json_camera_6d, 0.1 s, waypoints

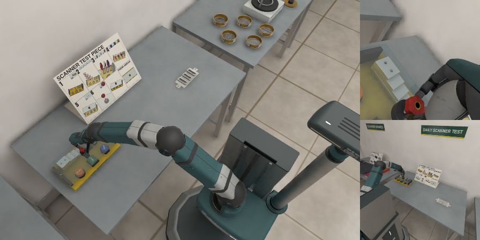R -455 130 1305, -5 53 85, -93 -34 16, 17, tips 15 24 124, 15 69 126, 6 44 66. Base. Camera 1301, 5 -53 -85
{"arm": {"position": [-0.455, 0.130, 1.305], "rotation": [-0.377, 0.774, -0.509, -0.925, -0.343, 0.164], "gripper": 0.017, "thumb": [0.015, 0.024, 0.124], "index": [0.015, 0.069, 0.126], "middle": [0.006, 0.044, 0.066]}, "base": [0.000, 0.000, 0.000]}

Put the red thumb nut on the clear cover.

{"arm": {"position": [-0.454, 0.130, 1.305], "rotation": [-0.388, 0.771, -0.505, -0.920, -0.354, 0.168], "gripper": 0.002, "thumb": [0.014, 0.029, 0.123], "index": [0.016, 0.063, 0.125], "middle": [0.006, 0.045, 0.066]}, "base": [0.000, 0.000, -0.001]}
